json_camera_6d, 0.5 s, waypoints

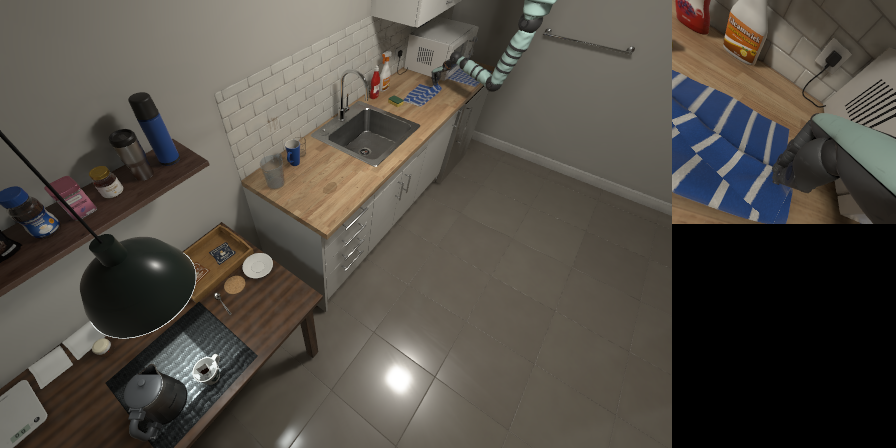R 724 -1032 2399, 4 67 74, -67 -54 52, 0, tips 14 39 126, 20 47 125, 5 50 127, -11 47 122, -28 48 109. Base. Camera 1397, -1 -64 -77
{"arm": {"position": [0.724, -1.032, 2.399], "rotation": [-0.744, 0.516, -0.424, -0.667, -0.539, 0.515], "gripper": 0.000, "thumb": [0.014, 0.039, 0.126], "index": [0.020, 0.047, 0.125], "middle": [0.005, 0.050, 0.127], "ring": [-0.011, 0.047, 0.122], "little": [-0.028, 0.048, 0.109]}, "base": [0.000, 0.000, 0.000]}

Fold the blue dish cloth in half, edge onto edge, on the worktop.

{"arm": {"position": [0.715, -1.056, 2.367], "rotation": [-0.722, 0.535, -0.439, -0.692, -0.545, 0.474], "gripper": 0.000, "thumb": [0.016, 0.051, 0.122], "index": [0.020, 0.043, 0.124], "middle": [0.005, 0.046, 0.125], "ring": [-0.011, 0.048, 0.122], "little": [-0.028, 0.049, 0.109]}, "base": [0.000, 0.000, 0.000]}
